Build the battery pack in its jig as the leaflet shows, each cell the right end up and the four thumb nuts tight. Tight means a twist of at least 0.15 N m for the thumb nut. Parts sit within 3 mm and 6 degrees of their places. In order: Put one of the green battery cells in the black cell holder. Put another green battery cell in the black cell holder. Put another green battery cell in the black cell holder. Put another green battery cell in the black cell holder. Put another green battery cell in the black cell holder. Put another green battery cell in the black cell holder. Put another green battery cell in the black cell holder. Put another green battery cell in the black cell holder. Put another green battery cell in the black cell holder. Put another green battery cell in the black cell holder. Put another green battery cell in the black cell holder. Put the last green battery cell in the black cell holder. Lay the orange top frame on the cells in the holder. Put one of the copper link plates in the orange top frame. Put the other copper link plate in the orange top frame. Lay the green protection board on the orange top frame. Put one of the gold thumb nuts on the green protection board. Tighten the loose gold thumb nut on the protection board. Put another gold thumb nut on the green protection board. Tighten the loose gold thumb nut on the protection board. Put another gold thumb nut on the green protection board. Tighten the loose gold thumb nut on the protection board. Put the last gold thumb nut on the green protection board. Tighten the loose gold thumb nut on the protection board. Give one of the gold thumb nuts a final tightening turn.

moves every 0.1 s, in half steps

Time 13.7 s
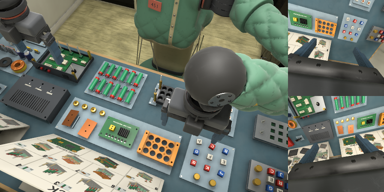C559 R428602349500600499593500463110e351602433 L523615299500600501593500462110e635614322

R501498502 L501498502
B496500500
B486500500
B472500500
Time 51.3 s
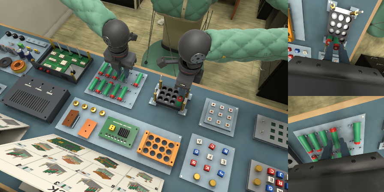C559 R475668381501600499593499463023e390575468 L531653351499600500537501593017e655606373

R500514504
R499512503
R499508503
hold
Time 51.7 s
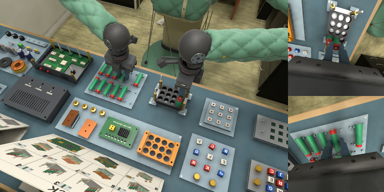C559 R475671381501600499593499463023e390577467 L531653351499600500537501593017e655606373

R499498503
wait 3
L500498504
L498498505
L498498505
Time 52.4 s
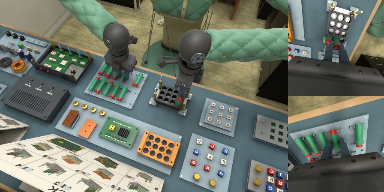C559 R475671381501600499593499463023e390577467 L531653351499600500537501593017e655606373

L499500503
L499502503
L499502503
L499502503
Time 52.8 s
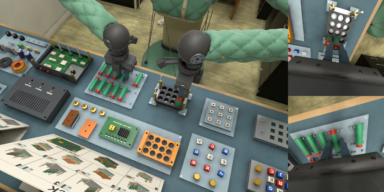C559 R475671381501600499593499463023e390577467 L531654351499600500537501593017e655606373

L499502503
L500502504
hold
hold
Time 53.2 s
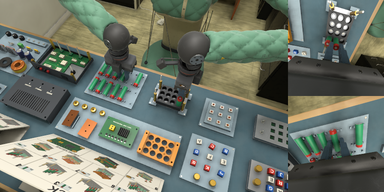C559 R475671381501600499593499463023e390577467 L531655351499600499537501593017e655607373

hold
R501498502500500500477 L499496503500500500514
L499496503500500500507
hold
hold
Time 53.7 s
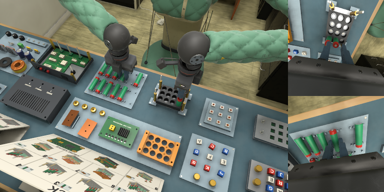C559 R475671381501600499593499463017e390577467 L531655351499600499537501593031e655607373

hold
hold
hold
hold
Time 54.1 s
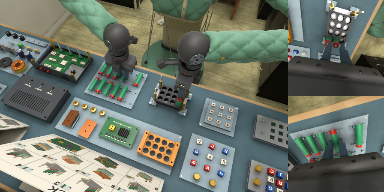C559 R475671381501600499593499463017e390577467 L531655351499600499537501593024e655607373

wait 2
R499486503 L499490503
R497472503 L501484502
R499460503e504488500 L501476502
R499456503 L500472504
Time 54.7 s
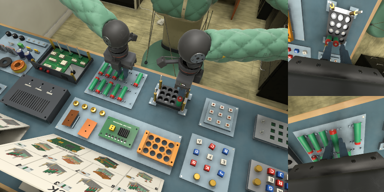C559 R475667381501600499593499463017e390575469 L531652351499600500537501593024e655606373

R503458501504506492500 L500466504
R504460500507512485500 L499464503
R506460498509516479500 L497464503e489484498
R507458497509516478500 L497466503500500500508
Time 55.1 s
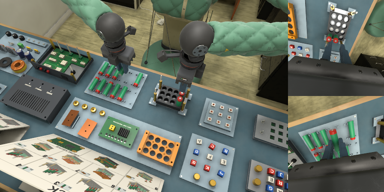C559 R476659380510600503590493457017e388575471 L531646351499600499537501593024e654603374

R511458496509516478500 L499466503
R513458495509518478500e493518498 L500470504
R514458493510518475500 L499470503
R514458493509520473500 L499468503
